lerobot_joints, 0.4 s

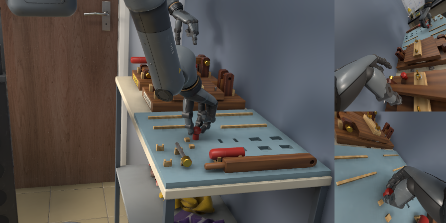R joints 26 96 -84 116 -29 -13 110, 402 -325 848, 0 0 -100, 94 33 0, 19, tips 16 28 123, 25 62 125, 6 64 124, -13 40 64. L joints 52 61 -53 76 120 -53 -60, 652 234 978, 8 -19 -98, -38 90 -21, 56, tips 17 3 124, 28 -95 125, 6 -44 75, -13 -41 66. Torso joints 742. Base. Camera -91 -1167 1246, 41 85 -34, 91 -41 6
{"right_j1.pos": 25.6, "right_j2.pos": 95.9, "right_j3.pos": -84.2, "right_j4.pos": 115.8, "right_j5.pos": -29.2, "right_j6.pos": -13.2, "right_j7.pos": 109.6, "right_grip.pos": 19, "right_thumb_x.pos": 16.3, "right_thumb_y.pos": 28.0, "right_thumb_z.pos": 123.2, "right_index_x.pos": 24.9, "right_index_y.pos": 62.2, "right_index_z.pos": 124.7, "right_middle_x.pos": 5.6, "right_middle_y.pos": 63.9, "right_middle_z.pos": 123.9, "right_ring_x.pos": -13.2, "right_ring_y.pos": 40.5, "right_ring_z.pos": 64.1, "left_j1.pos": 51.9, "left_j2.pos": 60.9, "left_j3.pos": -53.2, "left_j4.pos": 76.1, "left_j5.pos": 119.6, "left_j6.pos": -53.0, "left_j7.pos": -60.4, "left_grip.pos": 58, "left_thumb_x.pos": 16.8, "left_thumb_y.pos": 2.8, "left_thumb_z.pos": 123.6, "left_index_x.pos": 28.0, "left_index_y.pos": -95.1, "left_index_z.pos": 125.0, "left_middle_x.pos": 5.6, "left_middle_y.pos": -43.8, "left_middle_z.pos": 75.0, "left_ring_x.pos": -13.2, "left_ring_y.pos": -40.8, "left_ring_z.pos": 66.4, "t1.pos": 741.9, "forward.pos": 0.0, "left.pos": 0.0, "turn_left.pos": 0.0}

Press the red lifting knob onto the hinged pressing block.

{"right_j1.pos": 31.4, "right_j2.pos": 97.2, "right_j3.pos": -88.6, "right_j4.pos": 118.8, "right_j5.pos": -22.4, "right_j6.pos": -13.9, "right_j7.pos": 103.5, "right_grip.pos": 4, "right_thumb_x.pos": 19.4, "right_thumb_y.pos": 50.2, "right_thumb_z.pos": 116.2, "right_index_x.pos": 23.9, "right_index_y.pos": 49.3, "right_index_z.pos": 120.8, "right_middle_x.pos": 5.6, "right_middle_y.pos": 54.0, "right_middle_z.pos": 120.0, "right_ring_x.pos": -13.2, "right_ring_y.pos": 40.5, "right_ring_z.pos": 59.0, "left_j1.pos": 51.9, "left_j2.pos": 60.9, "left_j3.pos": -53.2, "left_j4.pos": 76.0, "left_j5.pos": 119.7, "left_j6.pos": -53.1, "left_j7.pos": -60.5, "left_grip.pos": 58, "left_thumb_x.pos": 17.3, "left_thumb_y.pos": 2.2, "left_thumb_z.pos": 123.6, "left_index_x.pos": 28.5, "left_index_y.pos": -95.8, "left_index_z.pos": 124.9, "left_middle_x.pos": 5.6, "left_middle_y.pos": -43.9, "left_middle_z.pos": 75.1, "left_ring_x.pos": -13.2, "left_ring_y.pos": -40.8, "left_ring_z.pos": 66.4, "t1.pos": 741.9, "forward.pos": 0.0, "left.pos": 0.0, "turn_left.pos": 0.0}
